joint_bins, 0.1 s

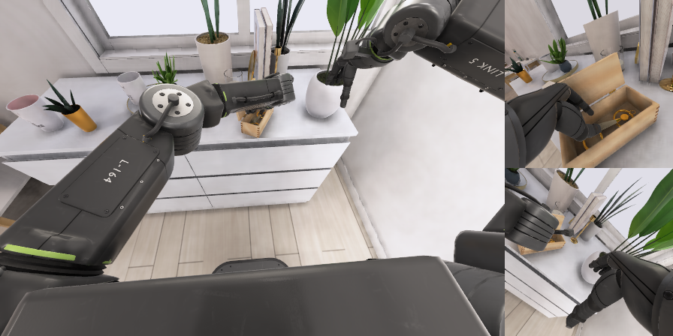R joints 109 64 -88 116 -103 81 -127, 511 -251 234, 0 0 -100, 100 0 0, 81, tips 13 -10 103, 18 89 104, 3 90 105, -11 90 102, -24 88 86. L joints 92 -13 -110 46 59 -81 130, 665 -64 72, 34 -13 -93, -54 -84 -8, 11, tips 12 -22 105, 12 -53 107, 5 -37 58, -8 -35 51, -18 -34 46. Torso joints 605. Camera 125 -7 483, 56 -4 -83, -7 -100 0

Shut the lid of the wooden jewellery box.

128 128 128 128 128 128 128 255 128 128 128 128 128 128 128 128 128 128 128 128 128 128 128 133 131 130 131 132 129 112 34 128 128 128 128 129 128 128 128 128 128 128 128 128 128 128 128
